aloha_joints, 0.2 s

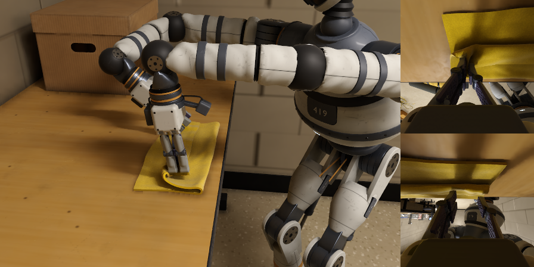R joints 123 56 75 83 -38 -99 71, 360 -231 48, -54 54 -64, -70 -71 0, 45. L joints 128 -19 74 29 -67 -99 1, 499 -49 49, -10 10 -99, -71 -71 0, 4. Torso joints 353. Camera 901 547 494, -54 -70 -46, -79 61 0
[2.230, -0.324, 1.289, 0.499, -1.176, -1.719, 0.009, 0.04, 2.151, 0.985, 1.308, 1.457, -0.659, -1.725, 1.242, 0.38, 0.353]

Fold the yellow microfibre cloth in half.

[2.230, -0.325, 1.289, 0.497, -1.176, -1.719, 0.011, 0.02, 2.154, 0.995, 1.303, 1.447, -0.662, -1.739, 1.227, 0.38, 0.353]
